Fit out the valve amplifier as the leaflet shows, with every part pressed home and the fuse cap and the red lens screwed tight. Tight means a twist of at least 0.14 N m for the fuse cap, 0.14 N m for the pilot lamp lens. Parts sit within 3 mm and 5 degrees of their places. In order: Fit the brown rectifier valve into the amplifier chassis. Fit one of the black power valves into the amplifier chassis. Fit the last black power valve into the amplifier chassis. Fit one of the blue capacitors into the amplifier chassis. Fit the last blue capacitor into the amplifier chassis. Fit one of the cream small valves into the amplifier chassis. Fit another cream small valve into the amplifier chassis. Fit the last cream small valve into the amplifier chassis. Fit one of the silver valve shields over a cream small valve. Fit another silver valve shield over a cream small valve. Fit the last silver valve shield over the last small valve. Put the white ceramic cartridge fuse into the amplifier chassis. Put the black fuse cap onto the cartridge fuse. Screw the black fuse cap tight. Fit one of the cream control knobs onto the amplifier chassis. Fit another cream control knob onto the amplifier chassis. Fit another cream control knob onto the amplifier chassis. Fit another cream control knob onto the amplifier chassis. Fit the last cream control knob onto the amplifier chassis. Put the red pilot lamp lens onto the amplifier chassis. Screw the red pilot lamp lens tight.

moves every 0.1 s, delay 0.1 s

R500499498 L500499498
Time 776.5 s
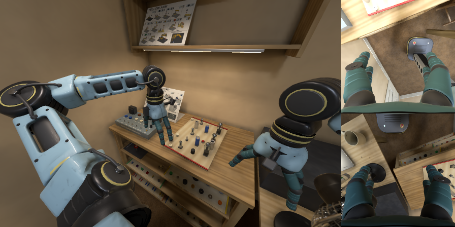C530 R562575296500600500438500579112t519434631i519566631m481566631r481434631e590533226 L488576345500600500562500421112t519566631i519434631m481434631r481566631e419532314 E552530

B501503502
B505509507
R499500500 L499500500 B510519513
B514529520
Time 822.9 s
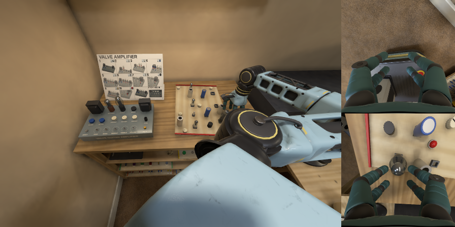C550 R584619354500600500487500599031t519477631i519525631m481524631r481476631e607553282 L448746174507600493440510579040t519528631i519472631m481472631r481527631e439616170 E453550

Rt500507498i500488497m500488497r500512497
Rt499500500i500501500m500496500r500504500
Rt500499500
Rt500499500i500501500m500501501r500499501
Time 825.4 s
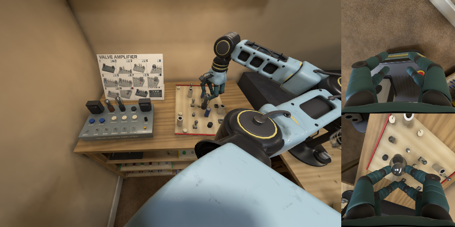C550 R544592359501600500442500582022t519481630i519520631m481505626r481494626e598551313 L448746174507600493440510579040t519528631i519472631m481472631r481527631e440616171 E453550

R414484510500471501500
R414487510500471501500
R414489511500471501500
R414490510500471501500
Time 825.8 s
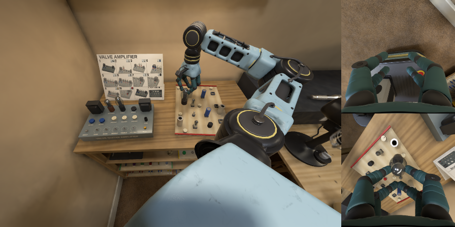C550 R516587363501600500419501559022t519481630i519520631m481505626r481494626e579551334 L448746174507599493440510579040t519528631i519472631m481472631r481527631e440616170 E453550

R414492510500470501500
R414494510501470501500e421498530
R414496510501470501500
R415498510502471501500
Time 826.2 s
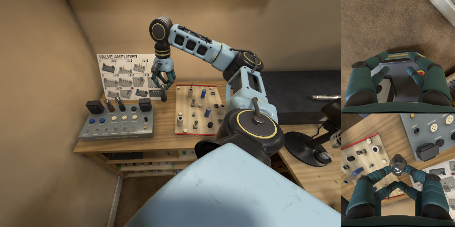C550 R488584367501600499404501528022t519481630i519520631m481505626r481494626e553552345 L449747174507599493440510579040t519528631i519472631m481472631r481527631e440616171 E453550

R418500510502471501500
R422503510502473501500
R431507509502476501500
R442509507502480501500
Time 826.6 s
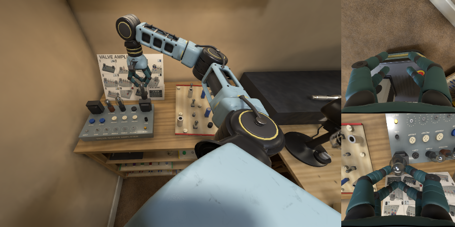C550 R461585371501600499400501496022t519481630i519520631m481505626r481494626e527550345 L449747174507599493440510579040t519528631i519472631m481472631r481527631e440616171 E453550

R456512505502484501500
R468515504502488501500
R481522503
R491530503501496501500
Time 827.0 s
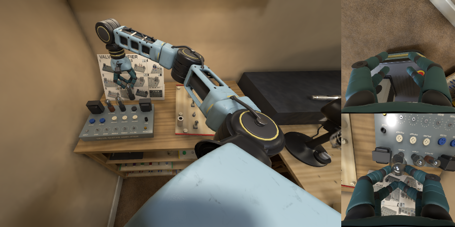C550 R446589372501600499402501478022t519481630i519520631m481505626r481494626e514551342 L449747174507599493440510579040t519528631i519472631m481472631r481527631e441616171 E453550

R498534502
R501534501e504512502
R501528500
R501520500
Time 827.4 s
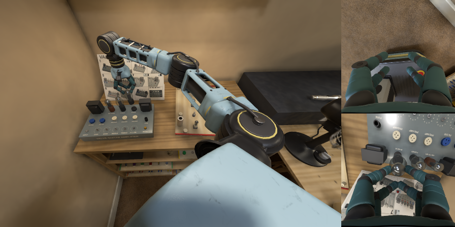C550 R445600373501600500403501476022t519481630i519520631m481505626r481494626e514555342 L449747174507599493440510579040t519528631i519472631m481472631r481527631e440616170 E453550

R501511499
hold
hold
hold
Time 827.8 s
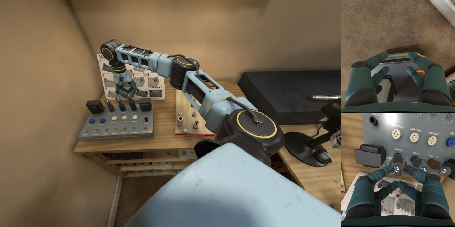C550 R444604373500600500403500476022t518481630i519520631m481505626r481494626e514556342 L449747174507599493440510579040t519528631i519472631m481472631r481527631e440616170 E453550

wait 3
R503499500
hold
hold
R501499499
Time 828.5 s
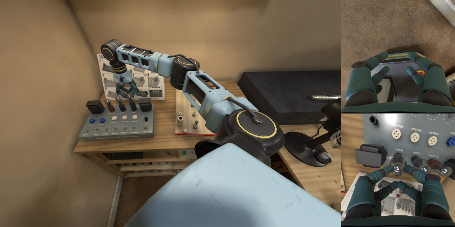C550 R445604373500600500403500476022t519481630i519520631m481505626r481494626e515556342 L449747174507599493440510579040t519528631i519472631m481472631r481527631e440616170 E453550

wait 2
R501500499500501501500t500518493i500470485
R502502500499501502500
R502504500
R502505500
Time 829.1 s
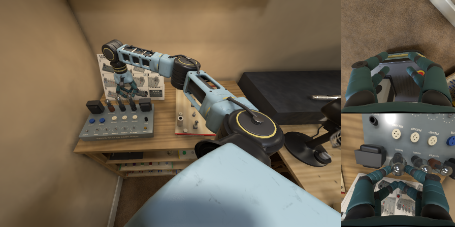C550 R445605373499600499403499477022t518481630i519520631m481505626r481494626e516556342 L449747174507599493440510579040t519528631i519472631m481472631r481527631e440616170 E453550

R501506499
R501506499
R501506499
R501506499
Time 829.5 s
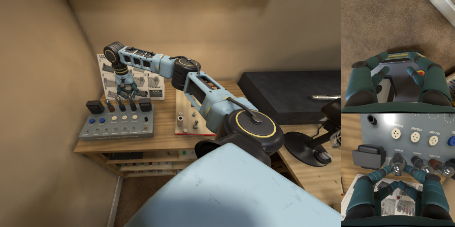C550 R445606373499600499403498477022t518481630i519520631m481505626r481494626e516557343 L449747174507599493440510579040t519528631i519472631m481472631r481527631e440616171 E453550

R501506500
hold
hold
hold
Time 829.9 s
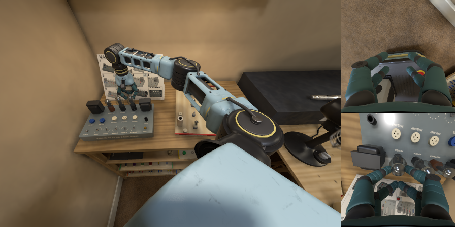C550 R445607373499600499403498477022t518481630i519520630m481505626r481494626e515558343 L449747174507600493440510579040t519528631i519472631m481472631r481527631e440616171 E453550

hold
R501505500t500521491i500466482m500482489r500519489
R501507500t500522491i500465481m500481488r500520488
R501510500
R501511500
R501513500
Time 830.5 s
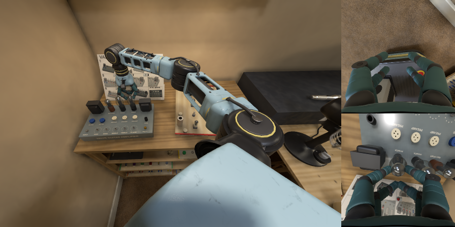C550 R445608373498600499403498477022t518481630i519520630m481505626r481495626e515558343 L449747174507600493440510579040t519528631i519472631m481472631r481527631e440616171 E453550

R501514501t500522490i500466482
R501514501501500500500
hold
R501510501t500523490i500463480m500479487r500521487
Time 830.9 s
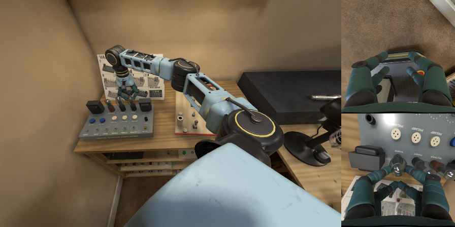C550 R445609374498600499403498477022t518482629i519520630m481505626r481495626e515559343 L448747174507600493440510579040t519528631i519472631m481472631r481527631e440616171 E453550

Rt500525488i500461477m500476484r500524484
Rt500526488i500460476m500475483r500525483
hold
R501509501t500514495i500478491m500487493r500513493
R501507501t500499500i500500501m500501500r500499500
R501504501t500498500i500502500m500502500r500498500
R501501501t500496500i500504500m500504500r500496500
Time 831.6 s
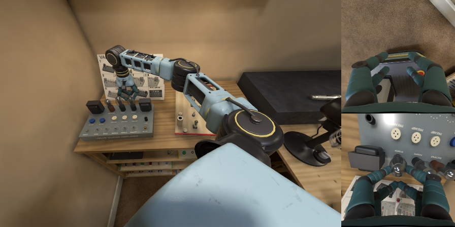C550 R445609373498600499403498477025t518481629i519522631m481506627r481493627e515559343 L448747174507600493440510579040t519528631i519472631m481472631r481527631e440616171 E453550

R501497500t500493501i500506500m500513502r500488502
R501496499t500491501i500507500m500516503r500485503
Rt501494501i500504500m500515503r500485503
Rt501499501i500500501m500511503r500490503
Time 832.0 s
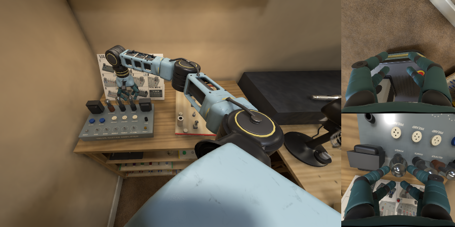C550 R445609373499600499403498477039t518473630i519528631m481518629r481482629e516558342 L449746174507599493440510579040t519528631i519472631m481472631r481527631e440616170 E453550

Rr500494502
Ri500499500m500504501r500496501
R501498499
R501488499
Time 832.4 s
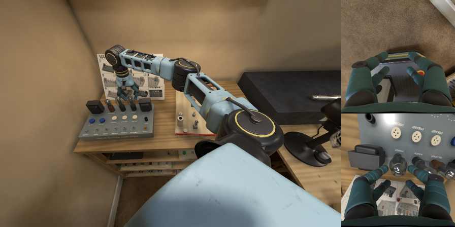C550 R445609373499600499403498477038t519473631i519527631m481526631r481474631e516558342 L449747174507599493440510579040t519528631i519472631m481472631r481527631e440616170 E453550

R502477499
R503470499
R508470499
R519477499501501500500
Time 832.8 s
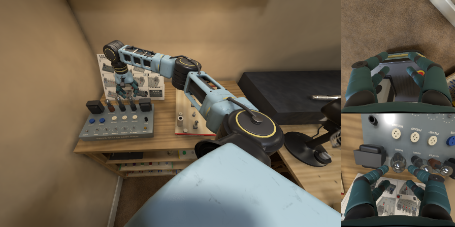C550 R446602373498600500403498477038t519473631i519527631m481527631r481473631e517555343 L449747174507599493440510579040t519528631i519472631m481472631r481527631e440616170 E453550

R532484498502502500500
R550491497502504500500e552499512
R564494497503505499500e566499509
R575497496503505499500
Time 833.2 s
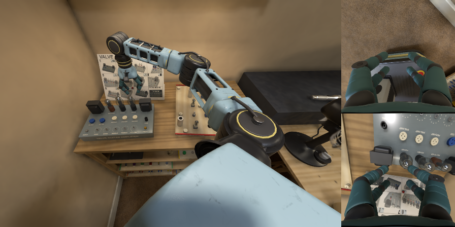C550 R457597373498600502402498480038t519473631i519527631m481527631r481473631e532555346 L449747174507599493440510579040t519528631i519472631m481472631r481527631e441616170 E453550

R581500495503505499500
R583502494503506499500
R583504494503506499500
R583505494503506499500
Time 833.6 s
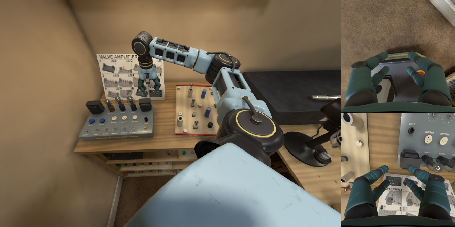C550 R482597372498600507401499486038t519473631i519527631m481527631r481473631e558555344 L449747174507600493440510579040t519528631i519472631m481472631r481527631e440616171 E453550

R583506495503506499500
R583508495504506499500
R582509495504506499500
R582511494504506499500e559489448
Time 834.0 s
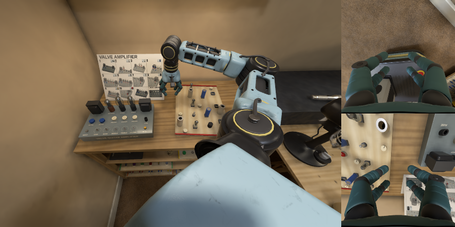C550 R509599371499599512400500492038t519473631i519527631m481527631r481473631e582552331 L448747174507600493440510579040t519528631i519472631m481472631r481527631e440616171 E453550

R581512494503505499500e553490443
R579514494503505499500e545490441
R575516495503505499500e537492443
R568518495503505499500
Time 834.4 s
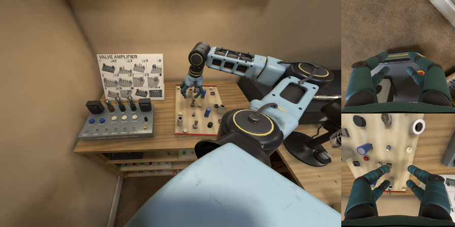C550 R535603370500599517400500498038t519473631i519527631m481527631r481473631e598548312 L448746174507600493440510579040t519528631i519472631m481472631r481527631e439616170 E453550

R558519496503504500500
R546520496503504500500
R535520497
R523522498
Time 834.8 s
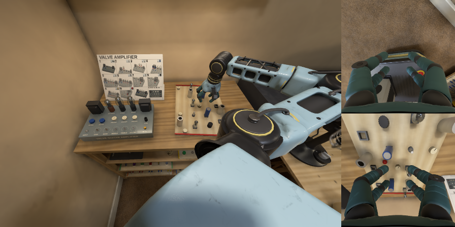C550 R554610369500598520400500503038t519473631i519527631m481527631r481473631e604547299 L448747174507600493440510579040t519528631i519472631m481472631r481527631e440616171 E453550

R514523499
R506522499
R502518499
R500511499
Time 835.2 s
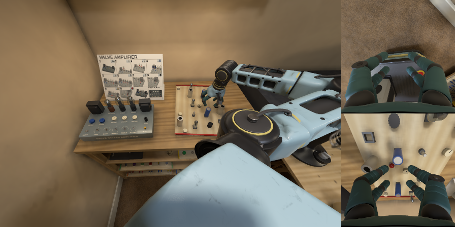C550 R559618368501598521400500504038t519473631i519527631m481527631r481473631e604547298 L448747174507600493440510579040t519528631i519472631m481472631r481527631e440616171 E453550

hold
hold
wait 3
R499500500
R498500500
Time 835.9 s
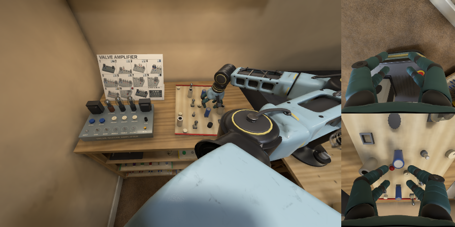C550 R559620368501598521400500504038t519473631i519527631m481527631r481473631e604547299 L448747174507600493440510579040t519528631i519472631m481472631r481527631e440616171 E453550

hold
hold
hold
R499507499
R499514499500501500500
